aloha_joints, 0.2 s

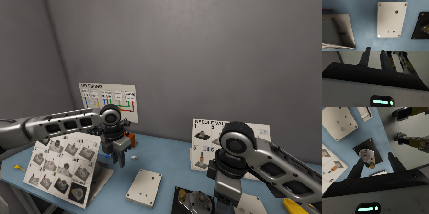R joints 69 10 -63 102 72 -115 173, 383 -1 211, 0 0 -100, -100 1 0, 70. L joints 92 86 -88 124 92 -93 38, 329 359 213, 0 0 -100, 0 -100 0, 30. Torso joints 469. Base. Camera 121 46 565, 82 47 -33, 49 -87 0
[1.602, 1.508, -1.534, 2.161, 1.608, -1.627, 0.656, 0.27, 1.196, 0.183, -1.103, 1.778, 1.259, -2.013, 3.015, 0.64, 0.469, 0.000, 0.000, 0.000]

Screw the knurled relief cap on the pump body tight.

done
